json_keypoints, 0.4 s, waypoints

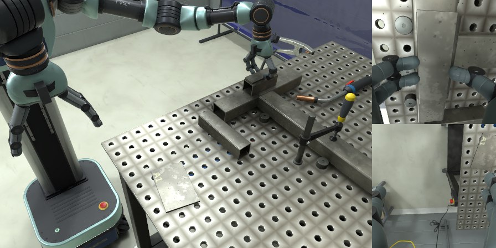R 623 19 349, 0 0 -100, 0 100 0, 126, tips 0 -75 146, 12 74 147, -12 74 147. L 473 731 109, 12 5 -99, 99 -1 12, 34, tips 0 26 130, 12 -25 131, -12 -25 131. Camera 1102 -11 763, -60 40 -69, 56 83 -1
{"right": {"points": [623.0, 19.5, 469.4, 622.6, -53.8, 349.5, 622.7, 92.3, 349.2], "thumb": [0.0, -74.9, 145.6], "index": [11.5, 73.6, 146.7], "middle": [-11.5, 73.6, 146.7]}, "left": {"points": [459.0, 724.8, 228.3, 500.0, 730.7, 112.5, 446.5, 731.2, 106.2], "thumb": [0.0, 26.2, 129.6], "index": [11.5, -24.8, 130.9], "middle": [-11.5, -24.8, 130.9]}}

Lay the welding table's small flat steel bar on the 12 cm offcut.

{"right": {"points": [622.8, 19.3, 469.5, 622.3, -54.0, 349.6, 622.4, 92.1, 349.4]}, "left": {"points": [459.4, 723.8, 226.2, 493.0, 729.9, 109.5, 454.5, 730.3, 104.9], "thumb": [0.0, 17.7, 124.4], "index": [11.5, -19.5, 129.0], "middle": [-11.5, -20.0, 129.6]}}
